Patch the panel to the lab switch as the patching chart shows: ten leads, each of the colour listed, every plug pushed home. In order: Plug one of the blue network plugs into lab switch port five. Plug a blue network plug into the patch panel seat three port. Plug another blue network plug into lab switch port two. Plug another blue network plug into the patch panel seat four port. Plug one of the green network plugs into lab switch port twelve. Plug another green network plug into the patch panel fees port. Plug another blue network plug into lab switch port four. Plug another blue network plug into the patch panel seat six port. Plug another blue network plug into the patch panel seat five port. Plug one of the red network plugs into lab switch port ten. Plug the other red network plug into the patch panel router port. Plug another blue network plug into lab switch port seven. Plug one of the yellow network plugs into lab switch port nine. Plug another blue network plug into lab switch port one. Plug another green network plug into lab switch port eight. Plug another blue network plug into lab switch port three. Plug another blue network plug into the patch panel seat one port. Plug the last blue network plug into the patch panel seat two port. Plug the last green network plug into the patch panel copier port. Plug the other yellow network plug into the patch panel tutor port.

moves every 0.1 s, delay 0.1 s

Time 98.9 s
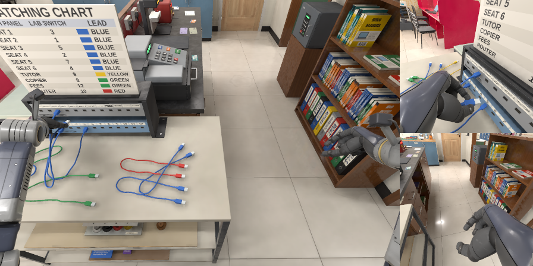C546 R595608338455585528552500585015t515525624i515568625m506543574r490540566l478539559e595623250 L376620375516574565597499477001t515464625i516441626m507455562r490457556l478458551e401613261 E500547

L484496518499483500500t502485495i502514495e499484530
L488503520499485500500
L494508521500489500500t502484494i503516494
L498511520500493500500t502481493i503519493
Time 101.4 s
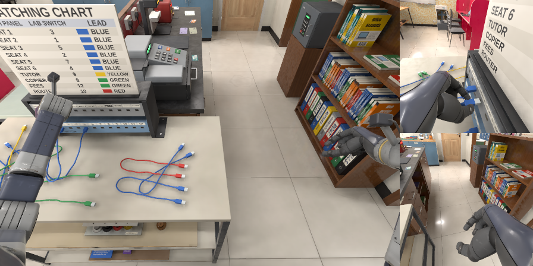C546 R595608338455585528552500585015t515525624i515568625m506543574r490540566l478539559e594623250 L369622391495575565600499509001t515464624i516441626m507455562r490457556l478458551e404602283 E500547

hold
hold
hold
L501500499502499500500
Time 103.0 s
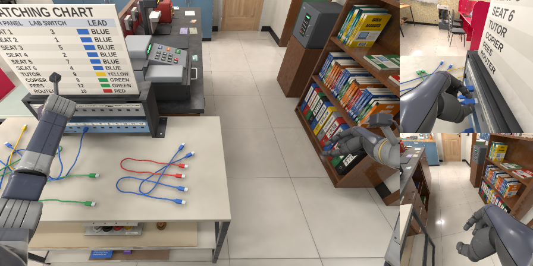C546 R595607338455585528552500585015t515525624i515568625m506543574r490540566l478539559e595623250 L369622393493573568599498511000t515462624i518440626m507455562r490457556l478458551e405602284 E500547

L504498504500498500500t507465482i507537480
L503499507t508462479i508540476
L502499510
hold
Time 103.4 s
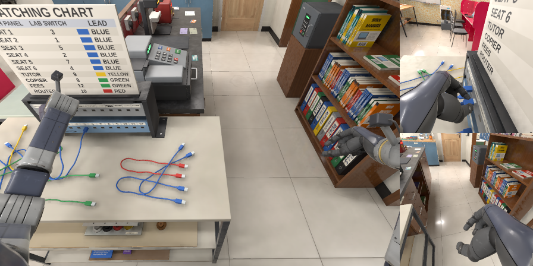C546 R595607338455585528552500585015t515525624i515568625m506543574r490540566l478539559e595623250 L370622394491573568599499514000t514462624i516440626m507455563r490457556l478458551e406601286 E500547

hold
L501500500500502500500
L500500495500503500500e494502491
L500500494500503500500
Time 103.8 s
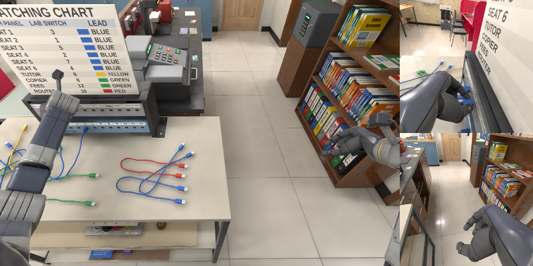C546 R595608339455585528552500585015t515525624i515568625m506543574r490540566l478539559e595623250 L369622395492573568599499513000t514462624i516440626m507455563r490457556l478458551e406600287 E500547

hold
hold
Lt506469485i506534483
Lt502487496i502514496
Lt500501500i500499500
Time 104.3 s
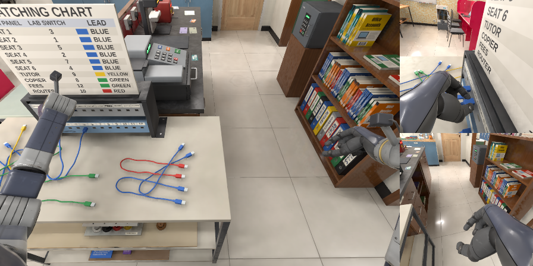C546 R595607338455585528552500585015t515525624i515568625m506543574r490540566l478539559e595622250 L369622394494573568599499511000t515462624i516440626m507455563r490457556l478458551e404601284 E500547

Lt500502500i500498500
L500500497t500503499i500497499
Lt500504499i500497499
Lt500508500i499495499m500500503r500501502l500501501
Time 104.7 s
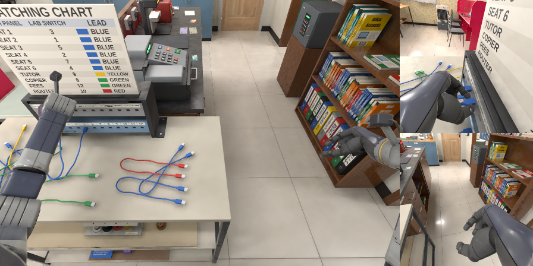C546 R595607338455585528552500585015t515525624i515568625m506543574r490540566l478539559e594623250 L369622394494573568599499511004t515465624i516436626m507455563r490457556l478458551e404601284 E500547

Li499497500m500500506r500502506l501502505
Lt500504501i499500500m500500506r500501504l500502504
Lm500501504r500501503l501501506
Lm500500502r500502504
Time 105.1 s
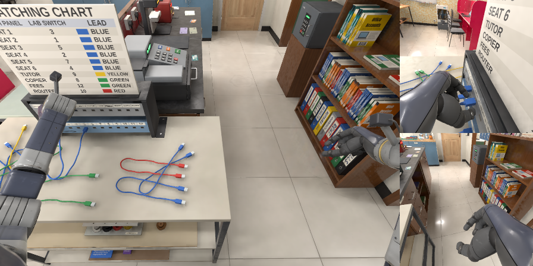C546 R595607338455585528552500585015t515525624i515568625m506543574r490540566l478539559e595622250 L369622394494573568599499511013t515472624i515433625m507455569r490459561l478460555e404601284 E500547

L500496496m500500502l501501504
L500492493m500500502r500501503l500500502
L499485488501502500500m500500502l500500501
L499478484501504500500t500501500i500499500m499500502r500499501
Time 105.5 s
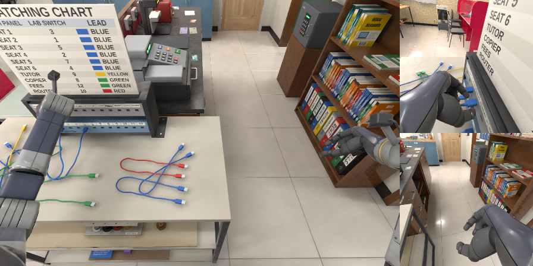C546 R595607338455585528552500585015t515525624i515568625m506543574r490540566l478539559e595622250 L369620392494573568599499510012t515472625i515434625m507456571r490461565l479461559e404601283 E500547

L500475480500509500500m499500502r500499501
L500475478500513500500t500502500i500499500
L500482479500516500500m500500502
L501490482500518500500i500499500e489503475
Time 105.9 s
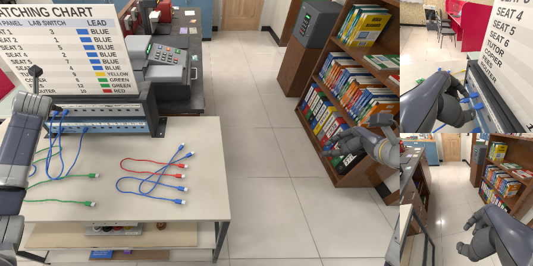C546 R595607338455585528552500585015t515525624i515568625m506543574r490540566l478539559e595622250 L370610383504573568600499495014t515474625i515433625m506456573r490460566l478461559e400604275 E500547

L501496484501519500500t500501500e490503475
L501502485501519500500
L502505485501518500500
L503505486500518500500
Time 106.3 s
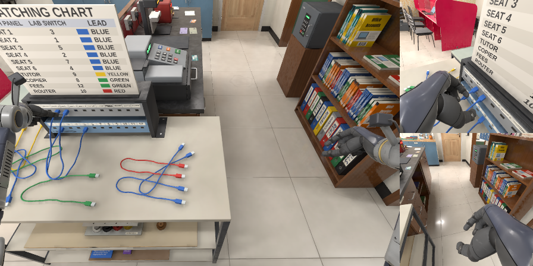C546 R595608338455585528552500585015t515525624i515568625m506543574r490540566l478539559e595623250 L371610377523572565595499468016t515474625i515432625m506456575r490460566l478461559e396606264 E500547

L503505486500519500500
L503505486500519500500
L503505485501518499500e495498487
L503505485501518499500e494496489
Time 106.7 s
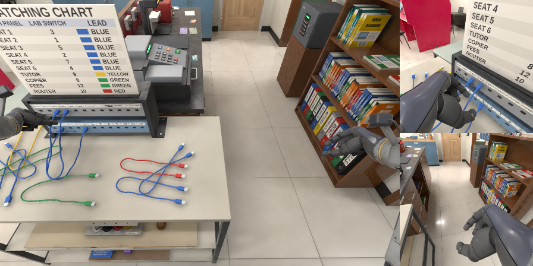C546 R595607338455585528552500585015t515525624i515568625m506543574r490540566l478539559e595623250 L373612371540572556582499443016t515475625i515432625m506456575r490460566l478461559e395607257 E500547

L503505486500519500500
L504505486500519500500
L504504486501518500500
L504504486501518500500
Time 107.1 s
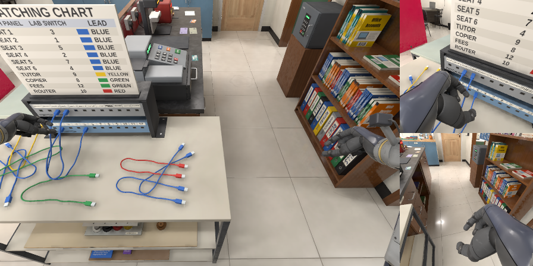C546 R595608338455585528552500585015t515525624i515568625m506543574r490540566l478539559e595623250 L375615364555572544563499422016t515475625i515432625m506456575r490460566l478461559e393606253 E500547

L504504486500519500500
L504505487500519500500
L504505487500519500500
L504505486500518500500
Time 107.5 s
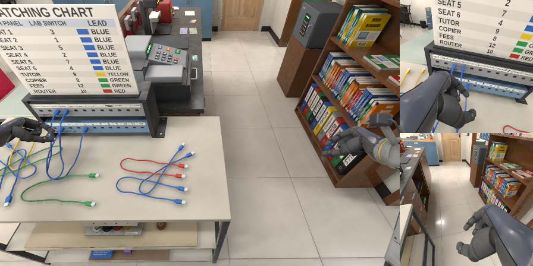C546 R595608338455585528552500585015t515525624i515568625m506543574r490540566l478539559e595623250 L377617358565571527539500408016t515475625i515432625m506456575r490460566l478461559e391604255 E500547

L505504487500518500500
L505505487500518500500
L505506488501517499500
L505509489501515499500
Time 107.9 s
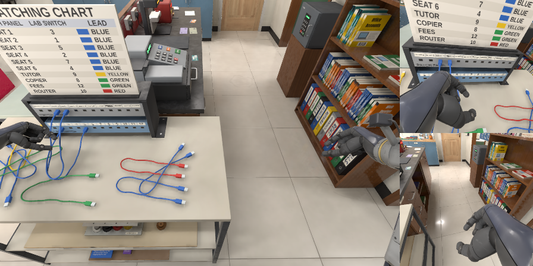C546 R595608338455585528552500585015t515525624i515568625m506543574r490540566l478539559e595623250 L379620352570571509513500401016t515475625i515432625m506456575r490460566l478461559e390599259 E500547

L505514492500511500500e498493508
L505519495499506500500
L504522497500503500500
L504524498
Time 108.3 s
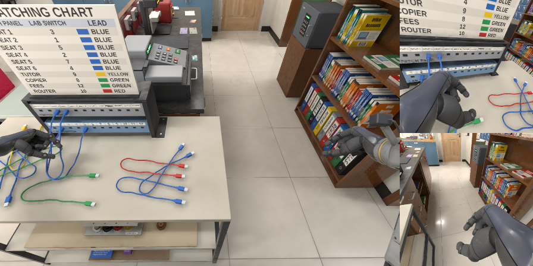C546 R595607338455585528552500585015t515525624i515568625m506543574r490540566l478539559e595623250 L381627349571570499499500400016t515475625i515432625m506456575r490460566l478461559e389597263 E500547

L503525499
L503526500
L504526499
L504526498
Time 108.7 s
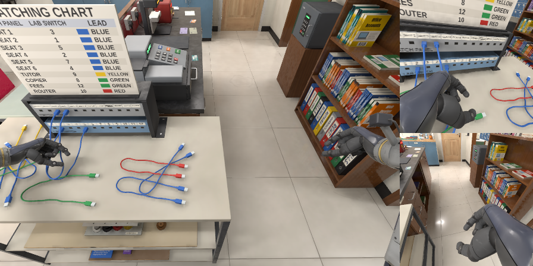C546 R595607338455585528552500585015t515525624i515568625m506543574r490540566l478539559e595623250 L382638349571570499498500400016t515475625i515432625m506456575r490460566l478461559e392600264 E500547

L503525499
L504524499
L504523499
L503522499
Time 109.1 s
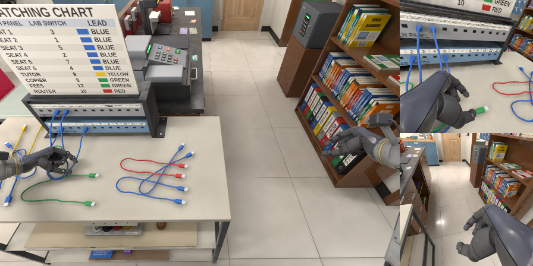C546 R595607338455585528552500585015t515525624i515568625m506543574r490540566l478539559e595623250 L384648349571570499498500400016t515475625i515432625m506456575r490460566l478461559e394603266 E500547

L503517499
L503511499
L502505499
hold
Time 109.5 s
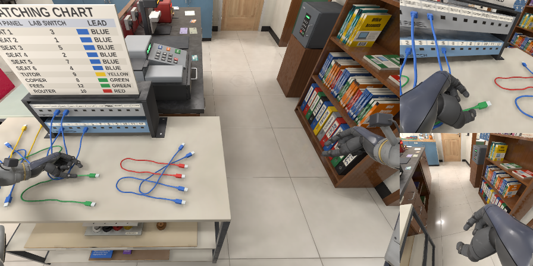C546 R595607338455585528552500585015t515525624i515568625m506543574r490540566l478539559e595623250 L385656349571570499498500400016t515475625i515432625m506456575r490460566l478461559e396603269 E500547

hold
L505501498500499500500
L512503498e503511487
L519507497499498501500e505516483
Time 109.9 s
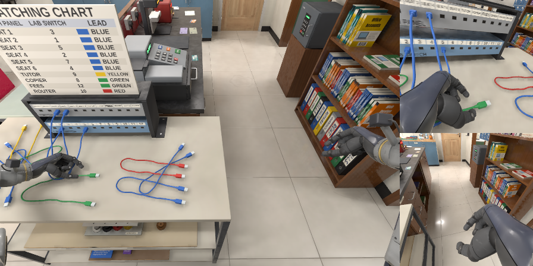C546 R595607338455585528552500585015t515525624i515568625m506543574r490540566l478539559e595622250 L386657349571570499499500400016t515475625i515432625m506456575r490460566l478461559e396604268 E500547

L523509498t500498500i500501500
L519511498500499500500t500494499i500505499m500500499
L512512498500499500500t500496500i500503500m500501500
L507510499t500495500i500504500
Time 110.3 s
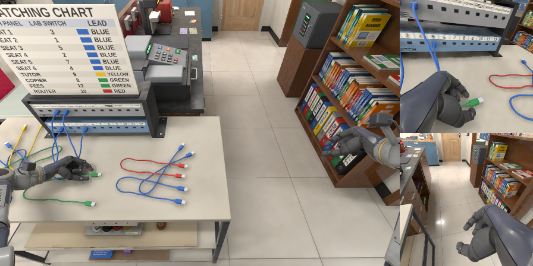C546 R595607338455585528552500585015t515525624i515568625m506543574r490540566l478539559e595623250 L394662348570571500501499400011t515471624i516434625m506456574r490460566l478461559e400611261 E500547

L504506499i500503500
L502503499t500496500i500504500
Lt499496500i500504500m500499500
Lt499496500i500504500
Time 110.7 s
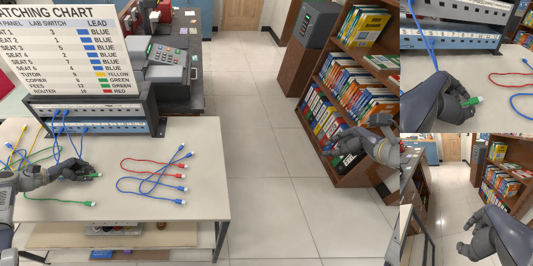C546 R595608338455585528552500585015t515525624i515568625m506543574r490540566l478539559e594623250 L395664349570571501501500400005t516468625i516438625m506457574r490460566l478461559e401612261 E500547

Lt498495500i500505500
Lt499495499i500505499
Lt500483494i502516494m500500497r500500498l500500498
L501501498t502472488i505527488r500500497l501500497
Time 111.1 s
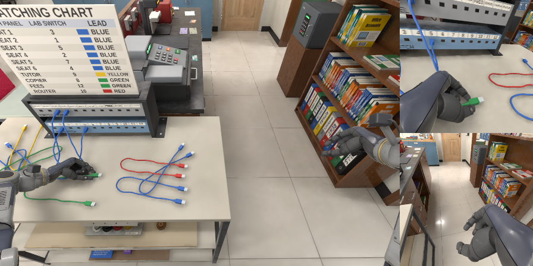C546 R595608339455585528552500585015t515525624i515568625m506543574r490540566l478539559e594623250 L395663349570571501502500400002t516465625i516440626m506456574r490460566l478461559e401612261 E500547

L501499498t502470486i506529486m500500497
L501495498m500500497r500500497l501499497
L500491499t502474489i505526489m500500497r500500497
L500488499t501482493i503518493m500500497l500500498
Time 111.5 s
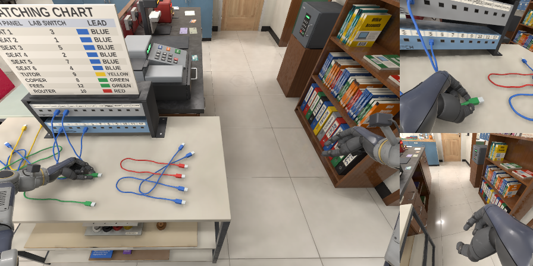C546 R595608338455585528552500585015t515525624i515568625m506543574r490540566l478539559e595622250 L396662348570571500501499400000t516463624i516441625m506456570r490460562l479460556e401613260 E500547

L500488499t500486495i502514495m500500497r500500497l500500498
L500492499m500500497l500500498
Lm500500497r500499497l500499498
L500499499m500500497l500499498
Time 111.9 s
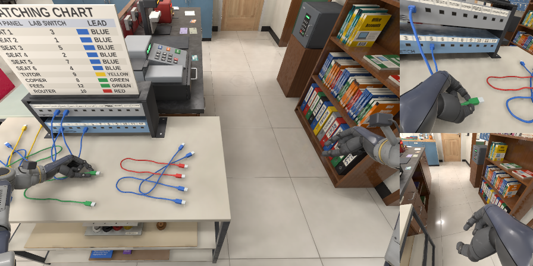C546 R595607338455585528552500585015t515525624i515568625m506543574r490540566l478539559e595623250 L395659348570571500501499400001t516464624i516440626m506456567r490460559l479460553e401613259 E500547

hold
L501500499m500499497r500499499l500499499
L501505500
L502510500501500499500t501486496
L503511499t500492497i501509497m500500502r500500501l501501501
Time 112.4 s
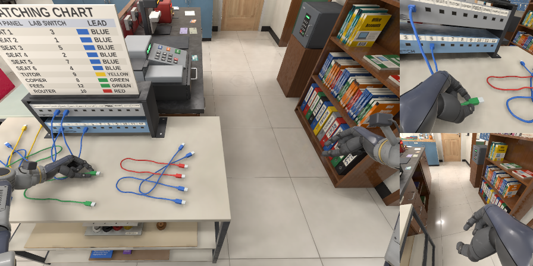C546 R595607338455585528552500585015t515525624i515568625m506543574r490540566l478539559e595623250 L395660348570571500501499400001t516464624i516440626m506455563r490458557l478458551e401613260 E500547

L502510498t499502499i500499499m500502507r500501506l501503503
L501506499t499510500i499492500m500501507r500501505l501502507
L501502499t499511500i499491500m500501508l500501507
Lt499511500i500491500r500500502
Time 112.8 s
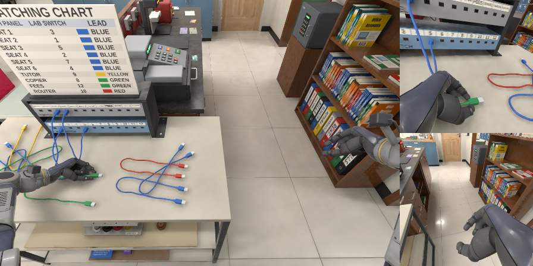C546 R595608338455585528552500585015t515525624i515568625m506543574r490540566l478539559e595623250 L396664348571570501501500400004t516466624i515438625m507456568r490459561l479461555e402613261 E500547

L501501499t499508500i500494500r500500502l500500504
L501496499i500496500m500500502l500500503
L498490499i499500500r500500502
L489486499t500499500i500502500r500500502
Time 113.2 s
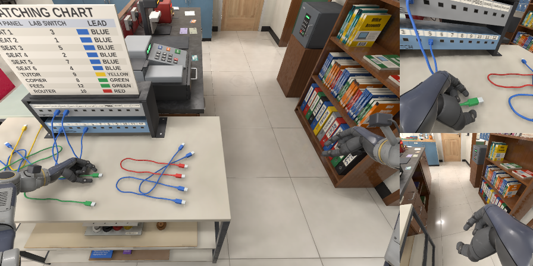C546 R595608338455585528552500585015t515525624i515568625m506543574r490540566l478539559e595623250 L396663348571571501502500400020t515477624i515429625m507456573r490459564l479461560e402613261 E500547

L480485500t500497500l500500499
L479488500i500502500
L482492500
L490496499
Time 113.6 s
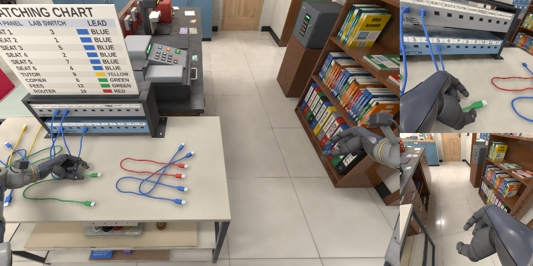C546 R595607338455585528552500585015t515525624i515568625m506543574r490540566l478539559e595623250 L389658349571571501501500400017t515476624i515431625m507457574r490459566l479461560e398609263 E500547

hold
L500499499
hold
hold
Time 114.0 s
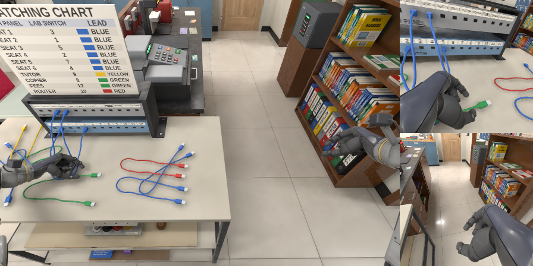C546 R595607338455585528552500585015t515525624i515568625m506543574r490540566l478539559e595623250 L387657349571570501501500400016t515475624i515431625m507457574r490459566l479461560e397607265 E500547

L507501499
L514503498501498500500t500501500e505511486
L520506497500497500500t500496499i501505499m500500499l500500499
L524508497500496501500t500498500i500502500m499500500
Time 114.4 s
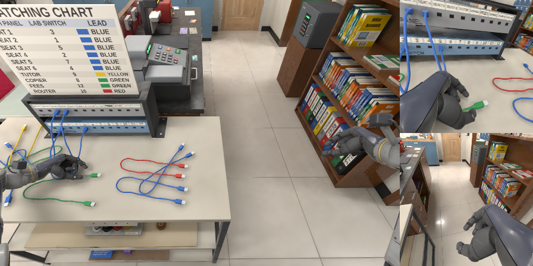C546 R595608338455585528552500585015t515525624i515568625m506543574r490540566l478539559e595623250 L390658348571571503503501400016t515475624i515431625m507457574r490459566l479461560e398609262 E500547

L521511499t500493499i501507499m500500499
L515512499500498500500t500500501i500501501m500500501
L508511499t500498501i500503501
L503508499t500498501i500503501
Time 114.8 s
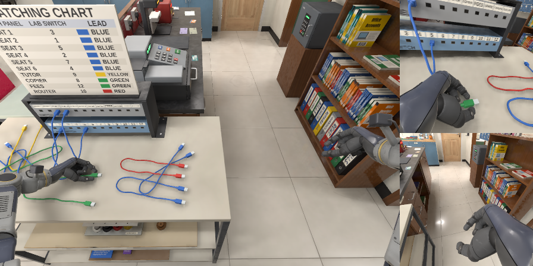C546 R595608338455585528552500585015t515525624i515568625m506543574r490540566l478539559e594623250 L398663348570571505507500400010t515471624i516436625m506457574r490459566l478461559e403616257 E500547

L501504499t499496500i500506500
Lt498494500i500507500
Lt498494500i500508500
Lt498495500i500508499
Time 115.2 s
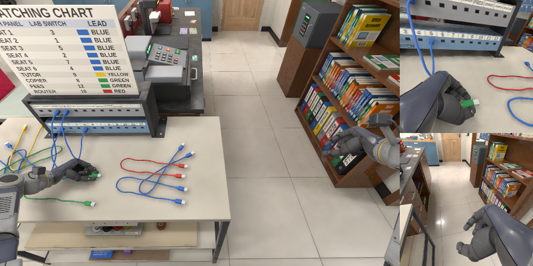C546 R595608339455585528552500585015t515525624i515568625m506543574r490540566l478539559e594623250 L398664349570571506507501400004t517468625i516440627m506457575r490459566l478461559e404616257 E500547

Lt499492498i501511497m500500499
L501504498t500480493i504522491m500500497r500500498l500500498
L501503498t502470487i506531485r500500497l501500497
L502500498t502467486i506533484m500500497
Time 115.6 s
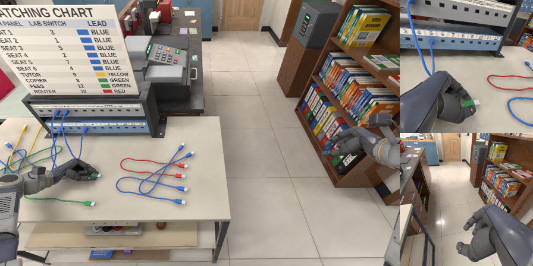C546 R595608339455585528552500585015t515525624i515568625m506543574r490540566l478539559e594623250 L398664349570571506507501400002t517467625i518444627m506457573r490459565l478461558e404616257 E500547

L502496499t501468486m500500497r499500497l501499497
L501492499m500500497r499500497
L500488499t501475491i505526489m500500497l500500498
L500488498t500483495i503518494m500500497r500499497l500500498
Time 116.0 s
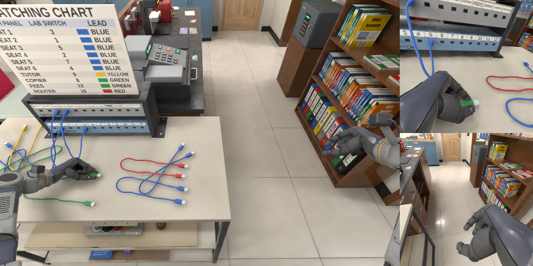C546 R595608338455585528552500585015t515525624i515568625m506543574r490540566l478539559e595623250 L399662348570571505507500400001t516466625i516444627m507456569r490459561l479460555e404616256 E500547

L500492499i503518493m500500497l500500498
Lm500500497r500499497l500499498
Lm500500497l500499498
hold
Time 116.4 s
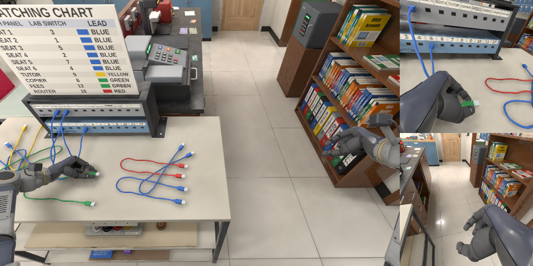C546 R595608338455585528552500585015t515525624i515568625m506543574r490540566l478539559e594623250 L399659348570571505507500400002t515467625i516444627m507456565r490459558l478460552e404616255 E500547

Lm500499498r500499498l500499499
L500497498499498499500
L499493497498496497500
L495485495498493493500
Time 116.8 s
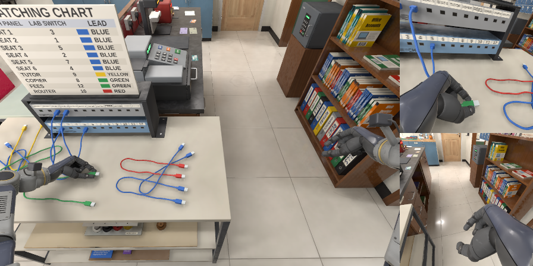C546 R595608338455585528552500585015t515525624i515568625m506543574r490540566l478539559e594623250 L399658348571570506509499400003t515467625i516444627m507455563r490458556l478458551e404617255 E500547

L491476493499491490500
L487467490500491487500e496499489
L484461489501491485500e494497489
L482458489502491485500e496498490
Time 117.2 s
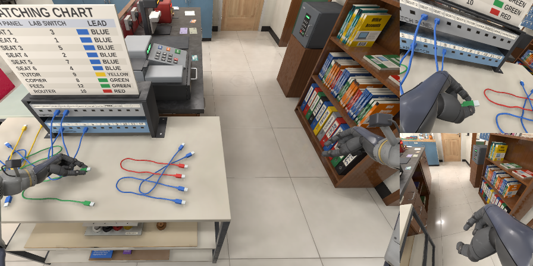C546 R595608338455585528552500585015t515525624i515568625m506543574r490540566l478539559e594623250 L394646345580558515521495402003t515467625i516444626m507455563r490458556l478458551e404617251 E500547

L482457488503491485500t502482494r500499500e497499491
L482457489504491484500
L483457489505492484500
L485457489505492485500
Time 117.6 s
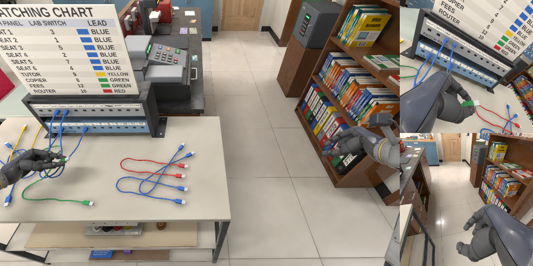C546 R595607338455585528552500585015t515525624i515568625m506543574r490540566l478539559e595622250 L386627341588537529534494406003t515467625i516444627m507455563r490457556l478458551e403617246 E500547

L485457489505491485500
L486458490506491485500t502481494i503519493e502502492
L486458490506491486500t503482494e502502492
L488457490506491487500e504503493
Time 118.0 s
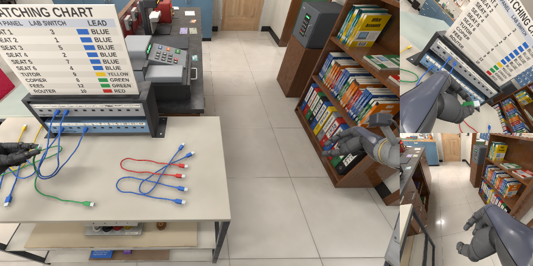C546 R595607338455585528552500585015t515525624i515568625m506543574r490540566l478539559e595622250 L380607338589514543545493411000t514465625i516446626m507455563r490457556l478458551e403617243 E500547

L491455491506491489500t503484495i503516494e505503494
L495453493506490491500e504503495
L498450495505490493500
L498450495505491493500
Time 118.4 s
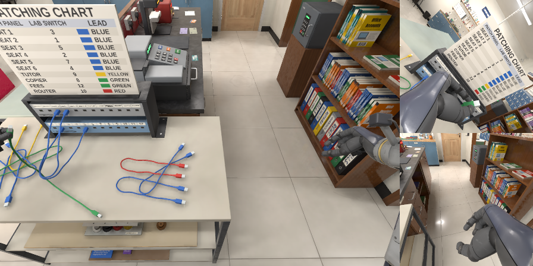C546 R595607339455585528552500585015t515525624i515568625m506543574r490540566l478539559e595622250 L376587335582496556556492418000t515465625i516445626m507455563r490457556l478458551e405618240 E500547

L497450495505491493500
L498451495505490494500
L499451495505490495500e494494496
L500449495505490495500t503484495e490492496
